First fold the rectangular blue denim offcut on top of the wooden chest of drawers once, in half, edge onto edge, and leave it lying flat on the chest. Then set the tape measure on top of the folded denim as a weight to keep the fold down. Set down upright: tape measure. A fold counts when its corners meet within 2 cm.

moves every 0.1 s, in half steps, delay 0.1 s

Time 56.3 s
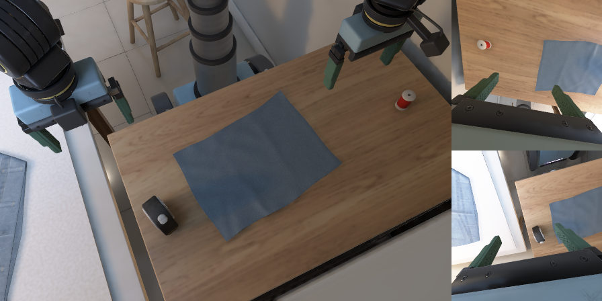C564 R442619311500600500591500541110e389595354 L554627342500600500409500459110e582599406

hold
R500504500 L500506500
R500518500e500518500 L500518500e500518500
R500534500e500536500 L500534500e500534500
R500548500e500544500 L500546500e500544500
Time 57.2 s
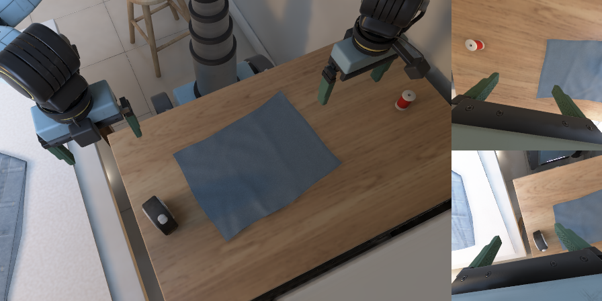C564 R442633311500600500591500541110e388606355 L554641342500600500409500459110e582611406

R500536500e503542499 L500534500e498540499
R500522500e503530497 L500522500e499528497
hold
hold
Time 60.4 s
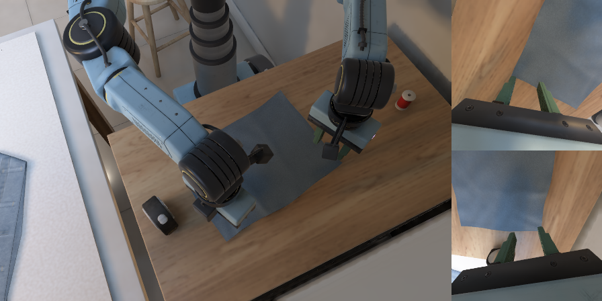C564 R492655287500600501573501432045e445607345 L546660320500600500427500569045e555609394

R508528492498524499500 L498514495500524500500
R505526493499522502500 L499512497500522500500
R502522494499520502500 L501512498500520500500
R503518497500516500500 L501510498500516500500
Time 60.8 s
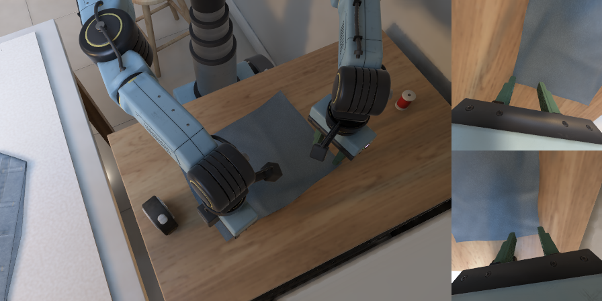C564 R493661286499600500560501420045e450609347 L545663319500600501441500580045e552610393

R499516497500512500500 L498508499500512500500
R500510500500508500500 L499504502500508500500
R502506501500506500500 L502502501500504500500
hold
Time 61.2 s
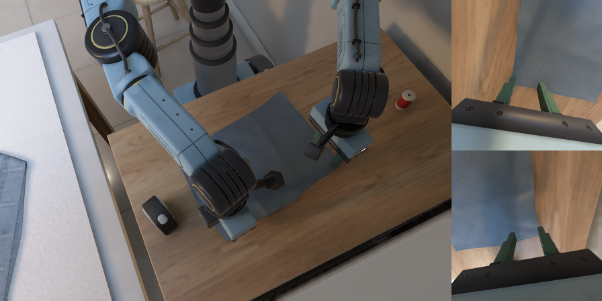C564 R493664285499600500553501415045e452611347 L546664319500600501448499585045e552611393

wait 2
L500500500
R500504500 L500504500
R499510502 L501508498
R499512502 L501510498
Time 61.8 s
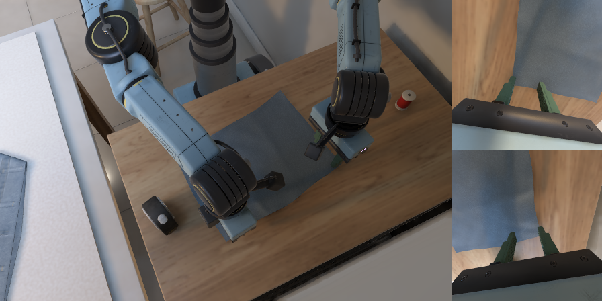C564 R494665285500600500552501415045e452611347 L546665319500600501448499585045e552611393

R499512502 L501510498
R499512502 L503512499
R498512504 L501512498
R499510502 L500512500
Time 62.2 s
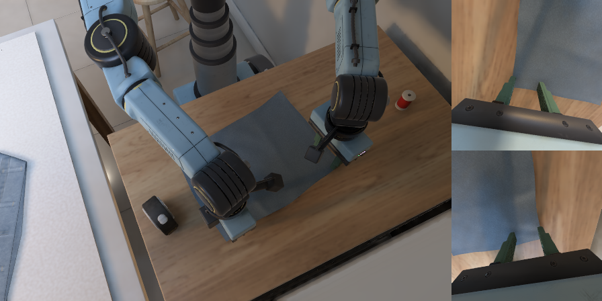C564 R493667286500600500552501415045e451613347 L546667319500600501448499585045e550612393

R500508500 L500510500
R500508500 L502508501
R500508500 L500506500
R500506500 L500506500
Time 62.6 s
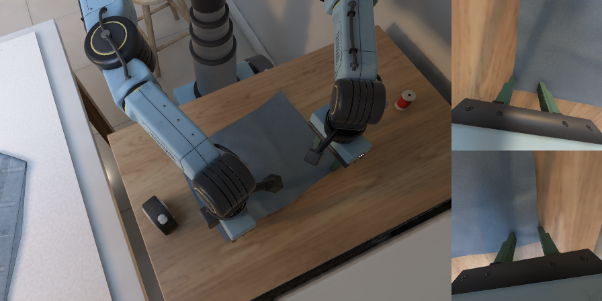C564 R493669286500600500552501415045e450614347 L546669319500600501448499585045e549613393

R500500500 L500498500
hold
hold
L500500500
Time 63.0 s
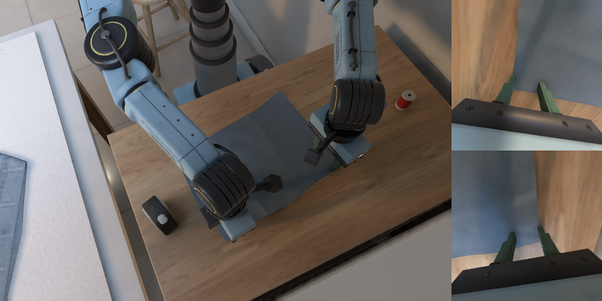C564 R493669286500600500552500415045e450614347 L546669319500600501448500585045e550613393

hold
hold
hold
R498504499 L500504500
R498506499 L500506500
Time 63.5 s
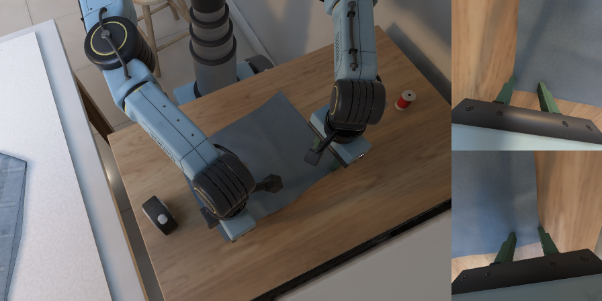C564 R493669286500600500552501415045e450614347 L546669319500600501448499585045e549613393

R499506502 L500508500
R500508500
L500508500
hold
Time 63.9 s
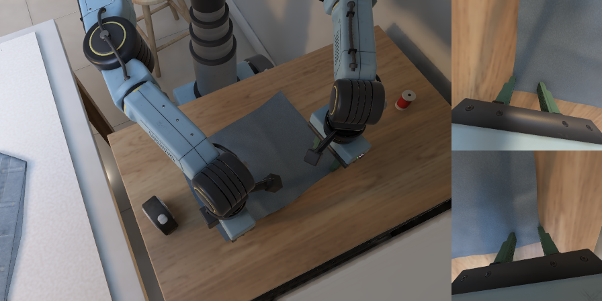C564 R493669286500600500552500415045e450614347 L546670319500600500448500585045e549613393

hold
hold
hold
R498508499500500500495 L500508500500502500495
hold
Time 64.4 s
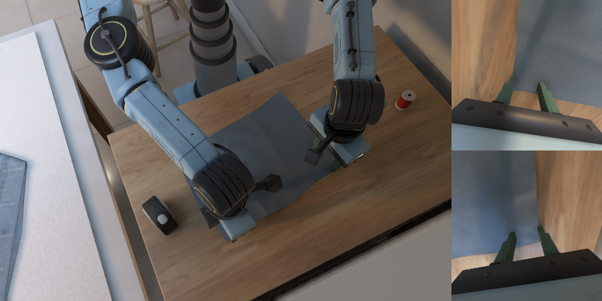C564 R493669286500600500552500415045e450614347 L546670319500600500448500585045e549613393

R498508499502500501500
hold
R499510502502500501496 L500508500502500501496
R499508502
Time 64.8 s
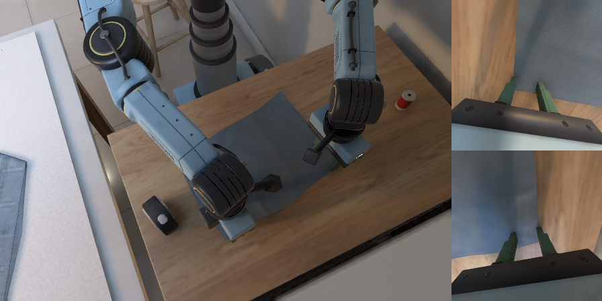C564 R493669286500600500552500415037e450614347 L546670319500600500449500586037e550614393

hold
hold
R500508500502500501496 L500508500500500500496
hold
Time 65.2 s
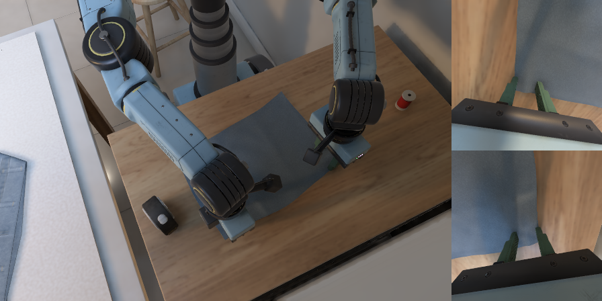C564 R493669286500600500552500415033e449614347 L546670319500600500448500586033e549613393

hold
hold
R499508502500500500495 L502508501502500501495
hold
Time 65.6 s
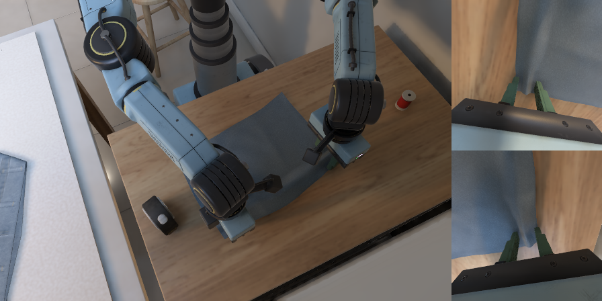C564 R494669286500600500552500415028e450614347 L546670319500600500449500586028e550614393

hold
hold
R498510499502500501496 L502508501500498500496
hold
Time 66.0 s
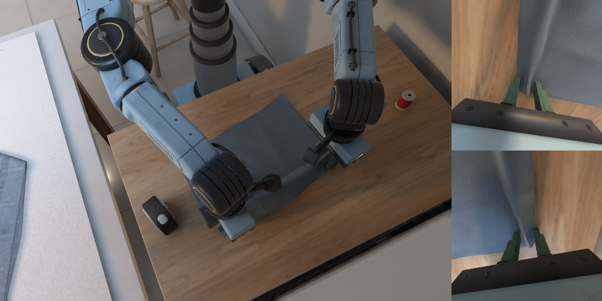C564 R493669286501600499552499415025e449614346 L546670319500600500449500586025e550613393

R498508499501500503500
R497508501
R497508501502500501496 L500508500502500501496
hold
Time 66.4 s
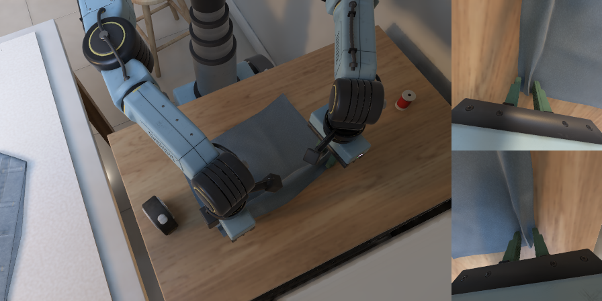C564 R493669286500600500552500415021e449614347 L546670319500600500448500585021e551614393

hold
hold
R500510500501500503496 L502508501500500500495
hold
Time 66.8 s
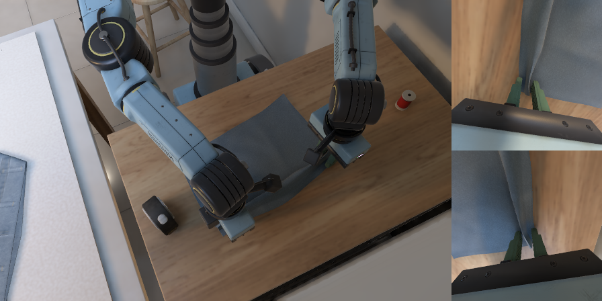C564 R493669286500600500552500415017e449614347 L546670319500600500448500585016e550613393

R499508502
hold
R498508499500500500495 L502508501502500501496
hold
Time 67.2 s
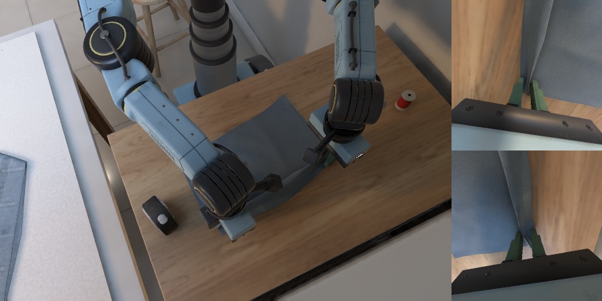C564 R494669286500600500552500415012e450614347 L546670319500600499448500586013e551614393

hold
hold
R497510501502500501497 L502508501501500498497
L502508501501500498497
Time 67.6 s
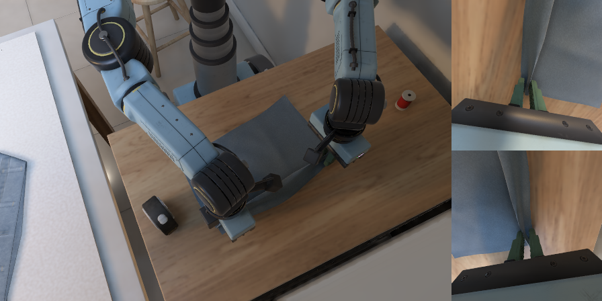C564 R493669286500600499552499415009e449614347 L546670319500600500448500586010e550614393

L502508501502500501500
R498508499
R498508499502500501497 L502508501502500501497
hold
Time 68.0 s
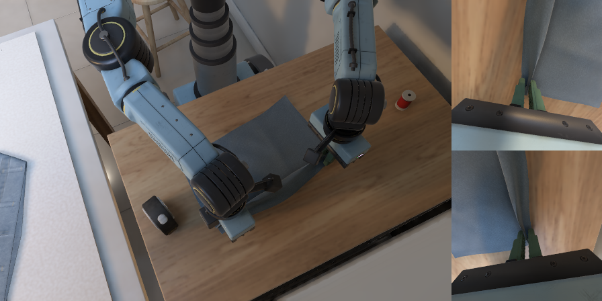C564 R493669286500600500552500415004e449614347 L546670319500600500448500586006e550614393

hold
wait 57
R499502502 L501502503
R498494504501502503500 L500496504501498498500
R498488504 L498490504501498498490
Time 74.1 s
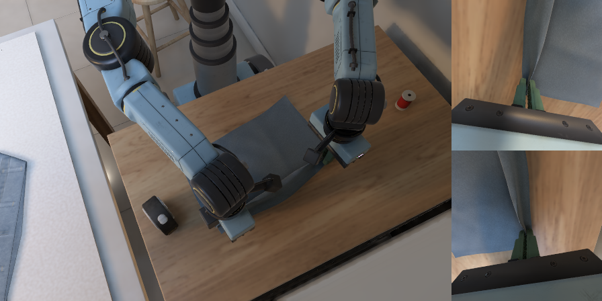C564 R493669286500600500552500415003e449614347 L546669319500600500448500586006e550614393

R498484504 L498488506
R496484505 L495484507
R495482507 L497484507
R494480508 L497482507
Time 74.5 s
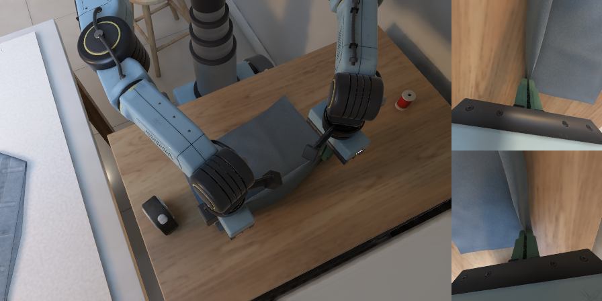C564 R493667287499600500552501414003e447613346 L545667320501600500448500585003e554613394

R494480508 L494480508
R494480508 L494480508
R494480508498500499500 L494480510
R494478510496500498500 L493480512498500499500
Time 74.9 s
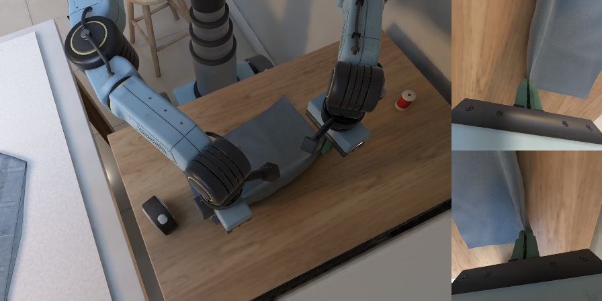C564 R492662289499600500552501414003e443611345 L544663322501600500448500585003e558613395

R493478512497500497500 L492480514496500498500
R492480514495500496500 L492482514494500498500
R489482515493500495500 L492482514493500497500
R489484515492500494500 L492482514492500494500
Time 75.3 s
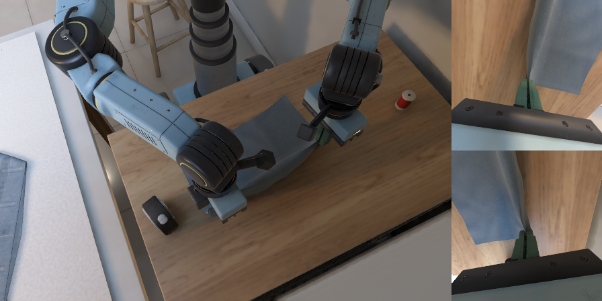C564 R490657292501600497552497414003e435610344 L542658325502600497448503585003e564613397

R489484515492500494500 L491482516490500494500
R491486516490500494500 L491484516488500493500
R493488517488500493500 L490488518488500493500
R492490518486500492500 L490490518487500490500
